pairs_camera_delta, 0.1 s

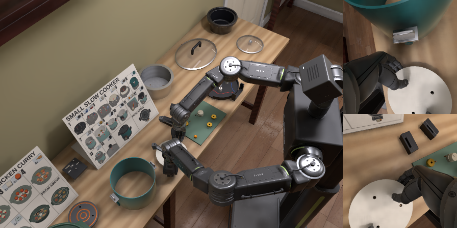R 9 134 1620, -18 94 29, 15 -27 95, 28, tips 12 19 104, 18 60 105, 3 60 105, -10 61 102, -23 62 92. L -14 230 1547, 5 -1 100, 14 -99 -1, 29, tips 13 -19 104, 18 -60 105, 3 -60 105, -10 -61 102, -23 -62 92. Base. Camera 1399, 0 -60 -80

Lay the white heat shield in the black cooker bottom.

R: grip=-8 thumb thumb_x=+0 thumb_y=+4 thumb_z=+1 index index_x=+0 index_y=-5 index_z=+0 middle middle_x=+0 middle_y=-5 middle_z=+0 ring ring_x=+0 ring_y=-5 ring_z=+0 little little_x=+0 little_y=-4 little_z=+0 | L: rotation rx=+0.0 ry=-0.1 rz=+0.0 grip=-8 thumb thumb_x=+0 thumb_y=-4 thumb_z=+0 index index_x=+0 index_y=+4 index_z=+0 middle middle_x=+0 middle_y=+5 middle_z=+0 ring ring_x=+0 ring_y=+5 ring_z=+0 little little_x=+0 little_y=+4 little_z=+0 | base forward=+0 left=+0 turn_left=+0.0
